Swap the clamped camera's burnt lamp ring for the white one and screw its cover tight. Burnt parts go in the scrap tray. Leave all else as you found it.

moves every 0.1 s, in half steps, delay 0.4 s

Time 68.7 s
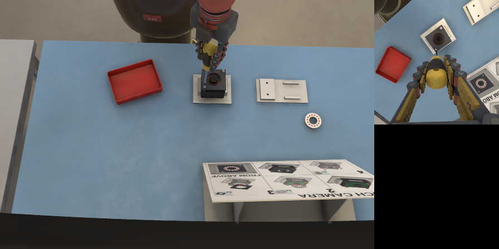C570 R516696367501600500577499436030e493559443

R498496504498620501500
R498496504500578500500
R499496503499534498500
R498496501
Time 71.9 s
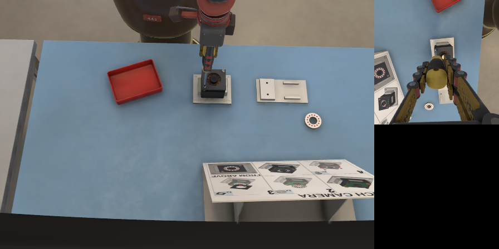C570 R519699366499600501496499600030e493559441

R498488504500420500500
R499480503500474500500
R499478503500544500500
R499488503500596500500
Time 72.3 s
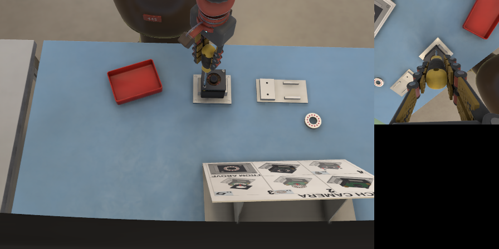C570 R519699368499600500420499560030e493559441

R499496503500622500500
R498498501500628500500
R498496501500628500500
R498496501500628500500
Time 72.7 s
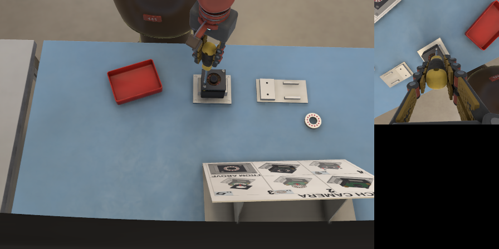C570 R519696368499600500418499557030e493558442

R499496503500628500500
R499496503500628500500
R498496501500628500500
R498496501500628500500
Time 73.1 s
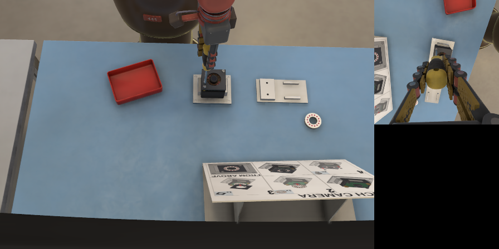C570 R519696366499600501492499600030e493558442

R498496501500630500500
R497496502500630500500
R497496502500628500500
R498496504500628500500
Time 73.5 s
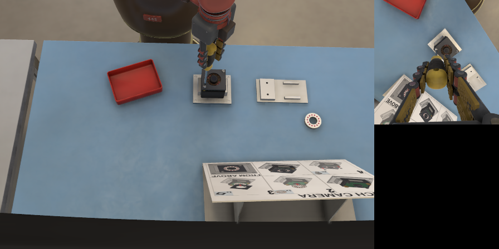C570 R518696365500600501573499569030e493558442

R498496504500628500500
R498496504500628500500
R497496502500630500500
R497496502498630501500
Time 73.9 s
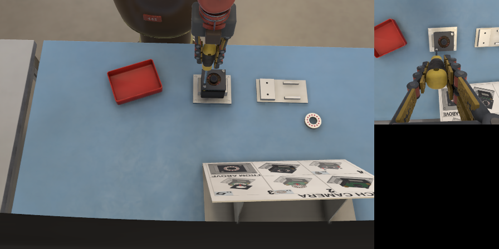C570 R516696366501600501599499486030e493558442

R498496501498628501500
R499496503500628500500
R498496504499628498500
R497496502500620500500
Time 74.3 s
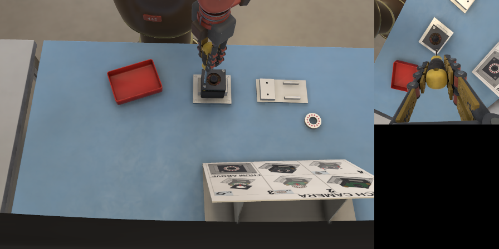C570 R515696367501600500551500414030e493558442

R498496504500580500500
R499496503500534500500
hold
hold
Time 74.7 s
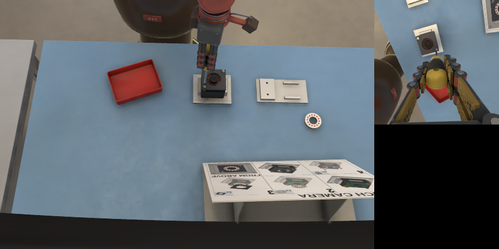C570 R516696368500600499466499406030e493558442

R497496502
R497502502
R498512501
R498514501500474500500
R500508500500426500500
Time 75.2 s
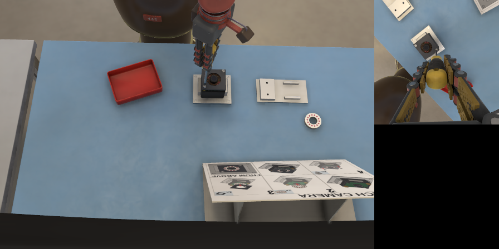C570 R517696369500600499444499417030e493558442

R499500503500388500500
R499498503500374500500
R498498504499372498500
R498498504499372498500
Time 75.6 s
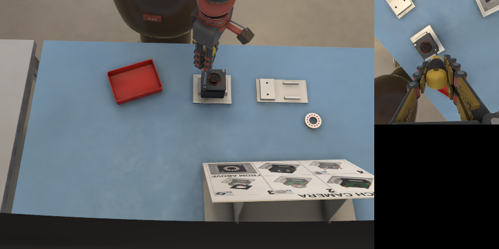C570 R516699368500600499454500411030e493559441

R498498504500372500500
R499498503500370500500
R499498503500370500500
R498498504500372500500
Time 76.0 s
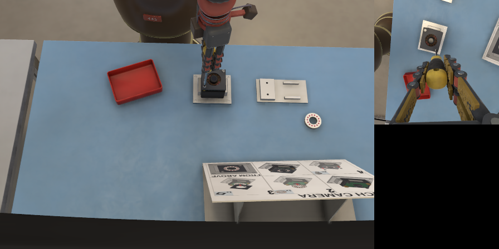C570 R516699367501600500538499407030e494559441

R498498504500372500500
R498498504500372500500
R498498504500370500500
R497498502500370500500
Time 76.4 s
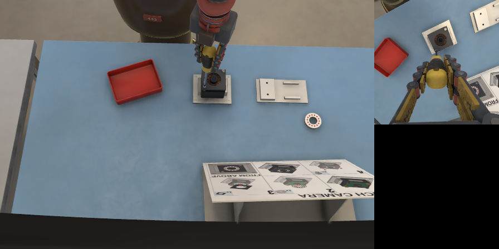C570 R516699366501600501596499472030e494559441

R497498502500370500500
R497498502498372501500
R497498502498372501500
R497498502498372501500
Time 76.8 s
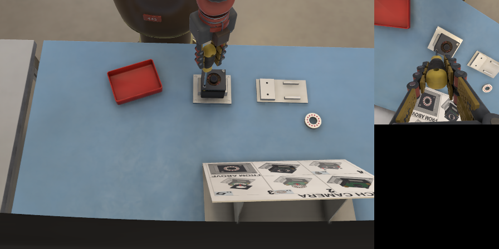C570 R517699365501600501582499557030e493559441

R497498502498370501500
R497498502498370501500
R498498501498370501500
R498498501498372501500
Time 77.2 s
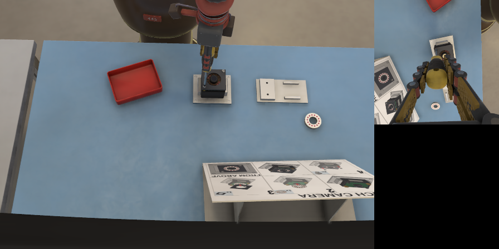C570 R518699366500600501507499600030e493559441

R498492501498398501500
R498484501498446501500
R497478502498510501500
R498484504498572501500
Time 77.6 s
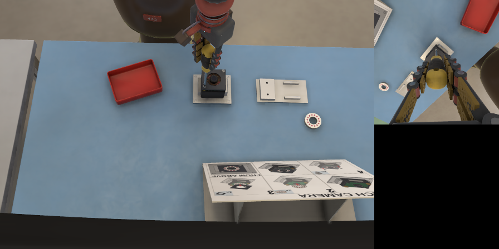C570 R519699367499600501426499568030e493559441

R498492504500612500500
R499496503500628500500
R499496503500630500500
R500498504500628500500
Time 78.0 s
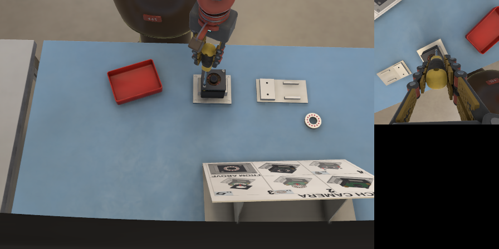C570 R518696368499600500413499549030e493558442

R499496505499628498500
R498496504499628498500
R498496504500628500500
R499496503500628500500
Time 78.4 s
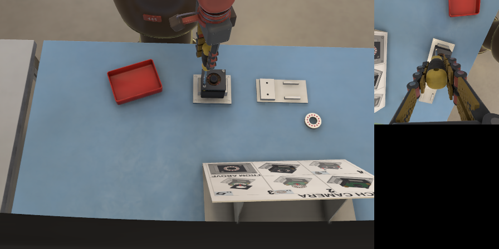C570 R519696366499600501481499598030e493558442

R500496500500628500500
R498496501500630500500
R498496501500630500500
R499496503500628500500
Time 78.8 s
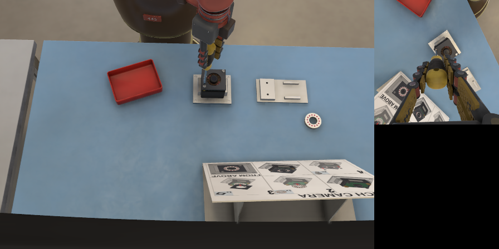C570 R518696366500600501564499577030e493558442

R499496503500628500500
R498496501499628498500
R498496501499630498500
R497496502500630500500
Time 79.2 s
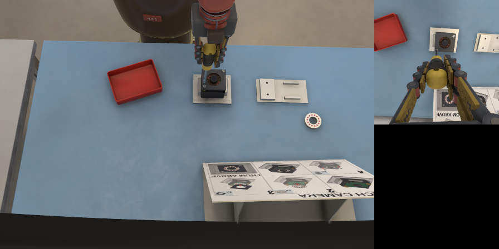C570 R516696366500600501600500497030e493558442

R497496502500628500500
R497496502500628500500
R497496502500628500500
R497498502500630500500
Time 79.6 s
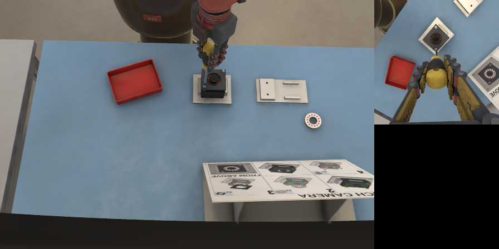C570 R516696367501600500560499420030e493558442

R498496501498602501500
R499496503498554501500
R499496503500516500500
Re499512503
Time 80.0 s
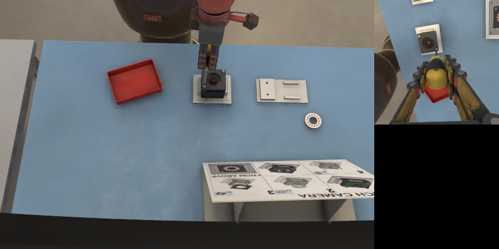C570 R516696368501600500476500403030e493558442

hold
hold
hold
hold
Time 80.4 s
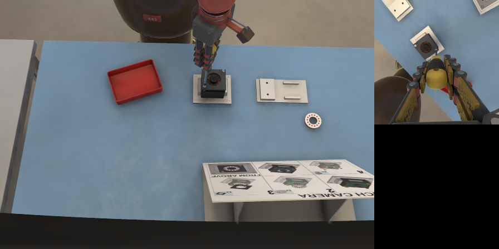C570 R517696368500600499444499417030e493558442

hold
R498498504
R499502505
R499508505
R498512504500494500500
R498508504500452500500
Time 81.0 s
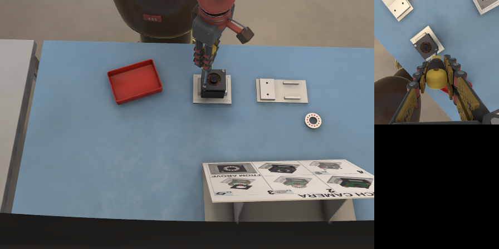C570 R517696368500600499444499417030e493559442

R499502503500404500500
R499498503500376500500
R499498503500372500500
R497500502500372500500
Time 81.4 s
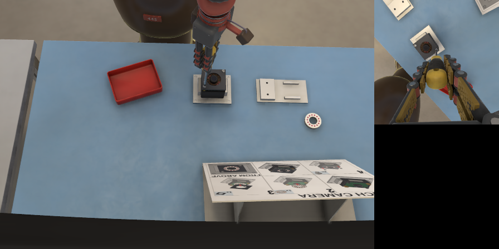C570 R516699368500600499447499415030e493559441

R498500504500372500500
R498500504500370500500
R498500504500370500500
R498500504500372500500
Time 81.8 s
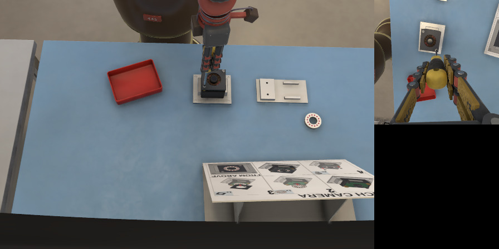C570 R516699367500600499527499404030e494559441

R498500504500372500500
R498498504500372500500
R497498502501370502500
R497498502501372502500
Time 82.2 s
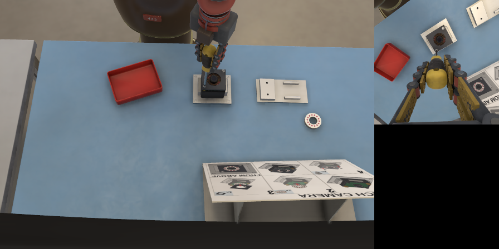C570 R516699366501600500592499461030e493559442

R497500502500372500500
R498500504500372500500
R498500504498370501500
R498500504498370501500
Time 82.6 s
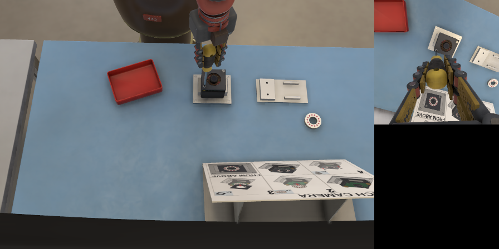C570 R517699365501600501588499548030e493559442

R497500502498370501500
R497498502498372501500
R497498502498372501500
R498498501498370501500
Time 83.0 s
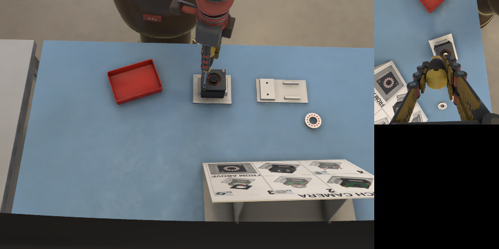C570 R518698366500600501518499598030e493559441

R498498501498378501500
R498488501498420501500
R497480502498476501500
R497478502498544501500
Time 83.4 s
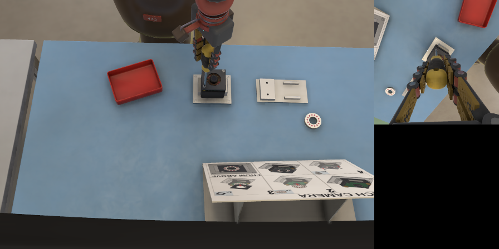C570 R519698367500600500435499576030e493559441

R498488504500596500500
R499494503500622500500
R499498503500628500500
R499496503500628500500
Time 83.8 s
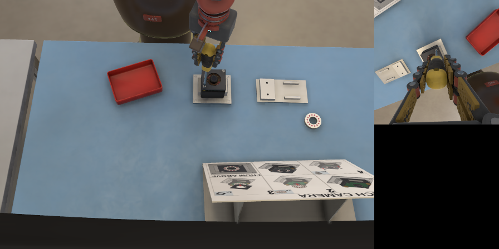C570 R518697368499600499409499542030e493559442

R498496504500628500500
R499496503500628500500
R499496503499630498500
R499496503499630498500
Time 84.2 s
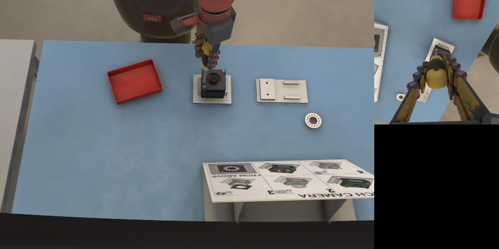C570 R519696367499600500470499596030e493558443

R499496503500628500500
R498496501500628500500
R500496500500628500500
R498496501500630500500
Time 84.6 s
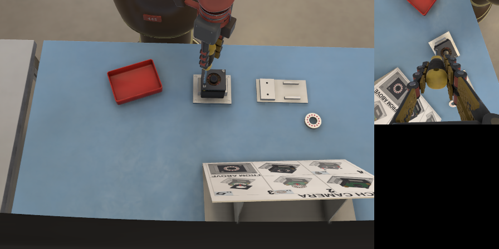C570 R518696366500600501556499583030e493558443

R498496501500630500500
R497496502500628500500
R497496502499628498500
R498496504499628498500
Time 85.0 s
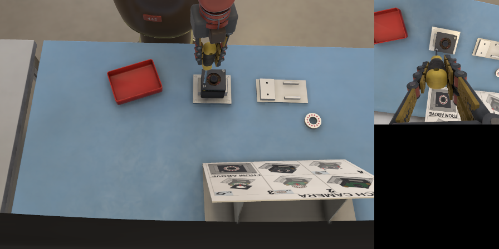C570 R517696366500600501600499509030e493558443

R498496504500630500500
R498496501500630500500
R498498501500628500500
R498496501500628500500
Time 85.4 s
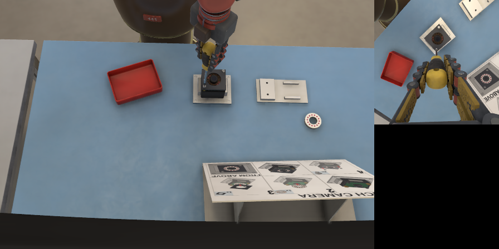C570 R516696367501600500569499428030e493558442

R498496504500620500500
R498496504498580501500
R498496504498534501500
Re501512497
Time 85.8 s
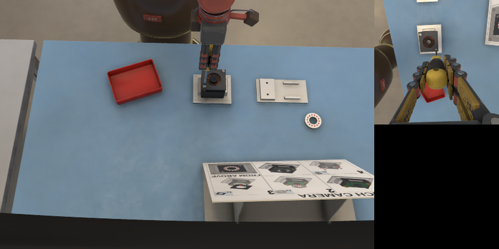C570 R516696368501600499487500401030e493558442

hold
hold
hold
hold
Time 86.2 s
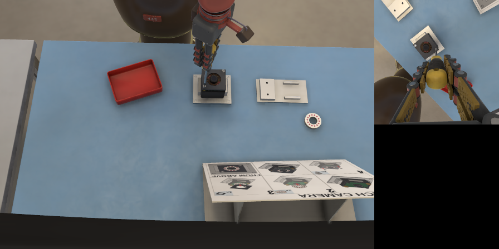C570 R517696368500600499443499418030e493558442

hold
R498498504
hold
R498496504
hold
R498496504
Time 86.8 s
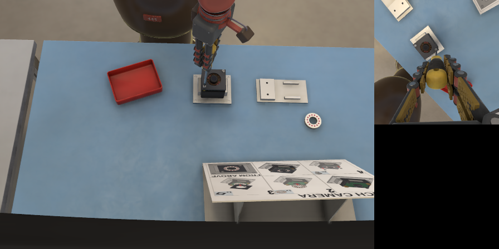C570 R517696368500600499443499418030e493559443

hold
R498502504
R499512503
R500516504500474500500
R499508503500426500500
R498500504500388500500
R498500504502374499500
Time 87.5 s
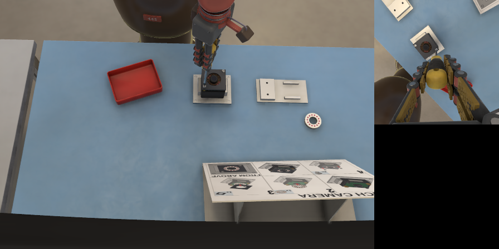C570 R516696369500600499443499418030e493559443

R498500504502372499500
R498500504502370499500
R498500504500370500500
R499500505500370500500
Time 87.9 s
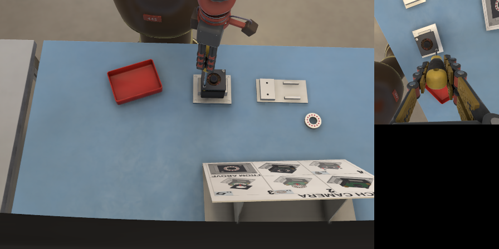C570 R516698368500600499482499402030e493559442

R498500504500370500500
R498500504503370501500
R498500504503370501500
R496500505501370502500
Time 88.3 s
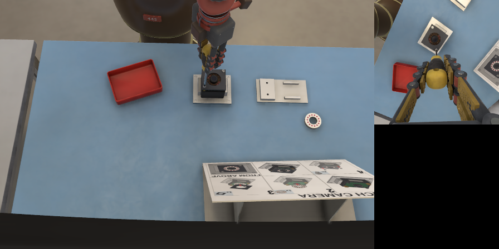C570 R516698367501600499566499424030e493559442

R496500505500370500500
R496500505500372500500
R498500504501372502500
R498500504501370502500
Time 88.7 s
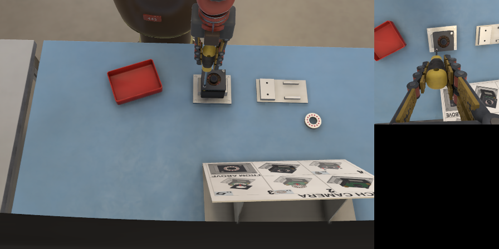C570 R516698366501600500600499504030e493559442

R497498502501370502500
R497500502500370500500
R498498504498370501500
R498498504498370501500
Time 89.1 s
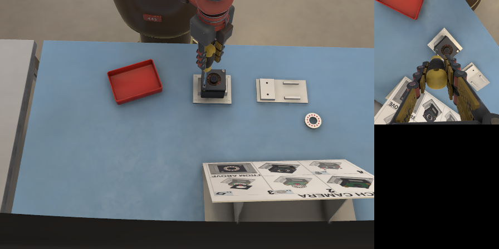C570 R518698366501600501560499580030e493559442

R498498504498370501500
R498498501500372500500
R498492501500398500500
R498480501500446500500
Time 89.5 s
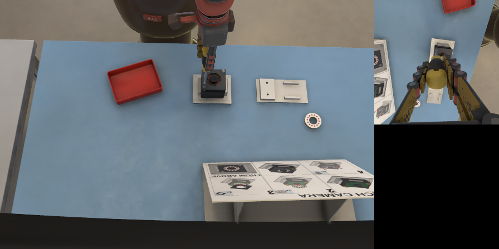C570 R519698367500600501474499597030e493559441

R498476504
hold
R498494504500500500500
R498496501
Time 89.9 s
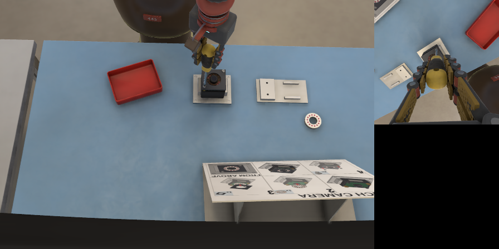C570 R519698368499600500411499545030e493559441

hold
R499494503
R502478503500504500500
R509464504498512501500
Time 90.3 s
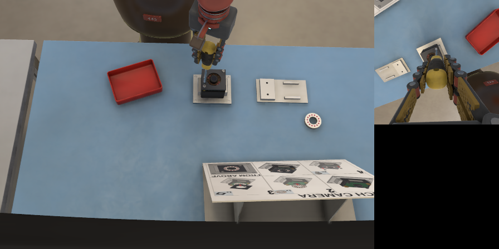C570 R518696368499600500408499539030e493558443

R532466502498534501500
R558482503500558500500
R578500503500574500500
R587512502499582498500
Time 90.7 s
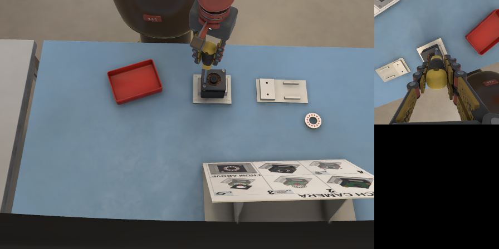C570 R519695368499600500408499539030e493558443

R589518506499586498500
R587518507499588498500
R586518508499588498500
R586518505499588498500
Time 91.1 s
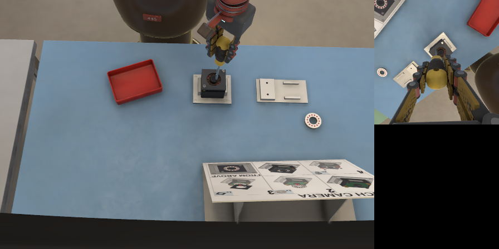C570 R529691368498600500427499568030e496558444

R588522504501588497500
R587526502499586498500
R574540503499574498500
R558550503498558497500
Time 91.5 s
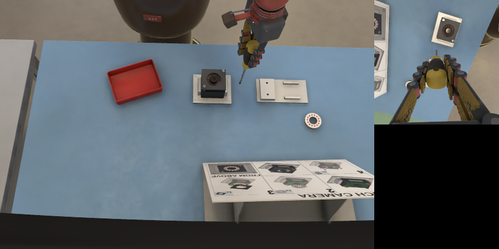C570 R547695367498600500479499598030e505561439

R532550502498534497500
R510540501499516498500
R497522502
Re502514496
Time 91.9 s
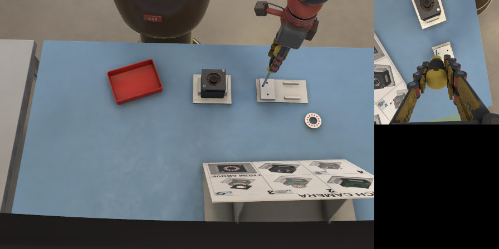C570 R564702366498600501536500593030e515567433

hold
hold
hold
R499500503
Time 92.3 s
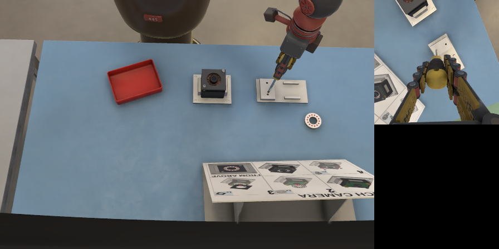C570 R568711366499600501550499586030e519571429

R501504502
R500506504
R499506503
R499506503
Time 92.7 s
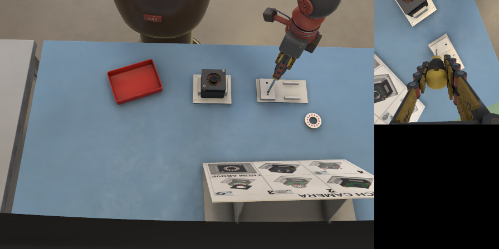C570 R568711366499600501550500586030e519572430

R498508501
R498508504
R498508504
R498506504
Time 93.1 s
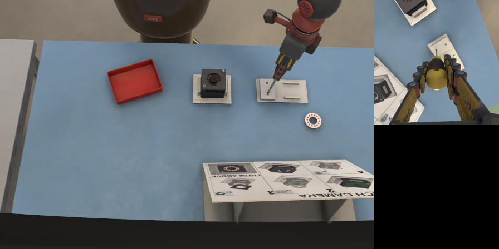C570 R568712366499600501550499586030e520573429

R498510504
R498514504
R498496501
R498496504
